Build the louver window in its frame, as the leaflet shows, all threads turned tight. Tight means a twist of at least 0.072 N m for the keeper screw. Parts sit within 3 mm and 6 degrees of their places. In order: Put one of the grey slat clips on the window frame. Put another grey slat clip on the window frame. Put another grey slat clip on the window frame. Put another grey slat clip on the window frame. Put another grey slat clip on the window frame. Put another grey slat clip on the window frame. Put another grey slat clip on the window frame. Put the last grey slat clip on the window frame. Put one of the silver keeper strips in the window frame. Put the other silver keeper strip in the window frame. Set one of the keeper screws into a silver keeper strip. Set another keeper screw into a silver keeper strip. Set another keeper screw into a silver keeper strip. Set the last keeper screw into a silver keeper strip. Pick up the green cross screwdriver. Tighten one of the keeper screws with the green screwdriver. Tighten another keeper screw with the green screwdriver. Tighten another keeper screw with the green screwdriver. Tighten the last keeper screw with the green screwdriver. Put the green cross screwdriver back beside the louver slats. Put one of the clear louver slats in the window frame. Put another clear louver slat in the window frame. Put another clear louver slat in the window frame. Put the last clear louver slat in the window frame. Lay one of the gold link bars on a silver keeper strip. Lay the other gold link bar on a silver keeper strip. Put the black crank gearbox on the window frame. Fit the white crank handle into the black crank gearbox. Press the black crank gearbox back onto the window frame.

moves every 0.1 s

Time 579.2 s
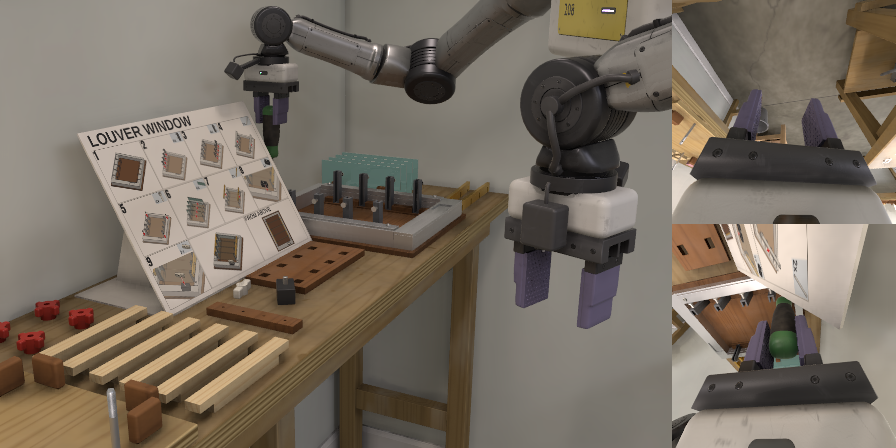C516 R464559627498600499411499546029e543535638 L546567410500600499566500425052e603484363

R499496499
R500496500e500491507
R501496501
Re500491507
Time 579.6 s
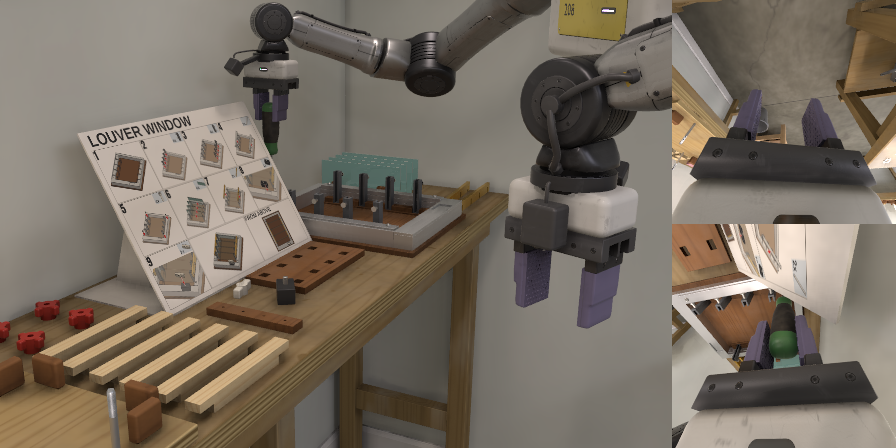C516 R464557626497600498411498546029e543532641 L546567410500600499566500425052e603484363

R500498500500498500500e500490507
R500498501500490500500e500487509
R500499500500480500500
R500500499501468500500
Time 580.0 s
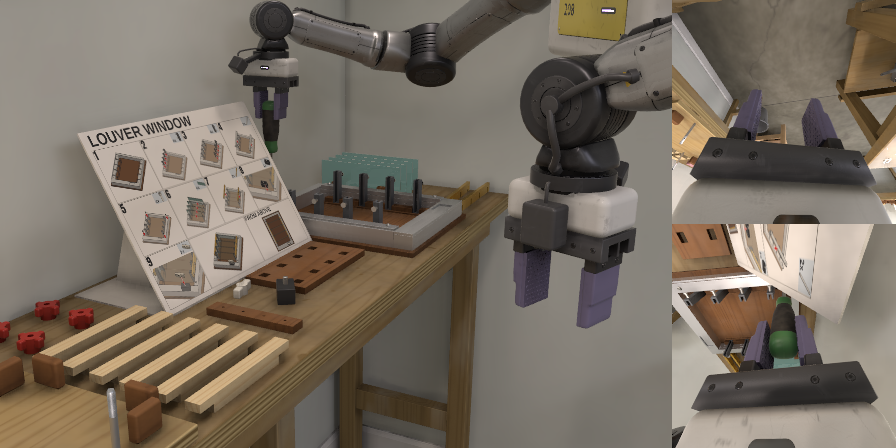C516 R464556627497600498405498532029e544527644 L546567410500600499566500425052e603484363

R501500499501458501500
R500500500501454501500
R501500501501454501500
R500500500501453501500
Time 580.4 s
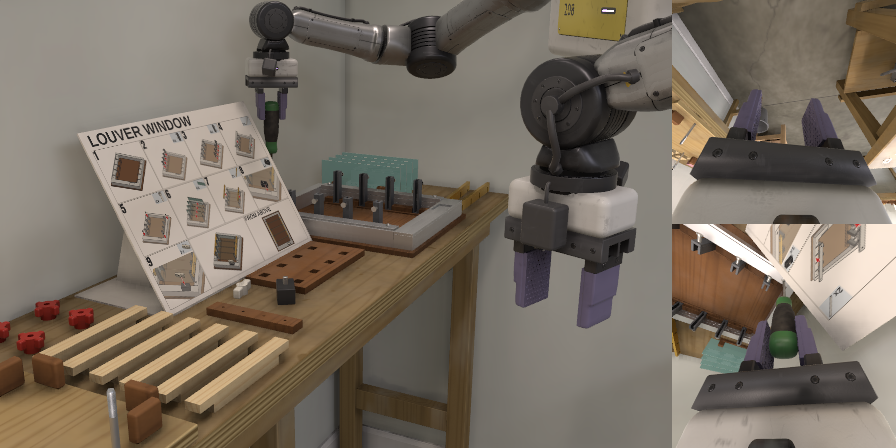C516 R464557626497600498405497469029e544524647 L546567410500600499566500425052e603484363

R501500501501453501500
R499500500501453500500
R499499500501454500500
R500499500501454501500
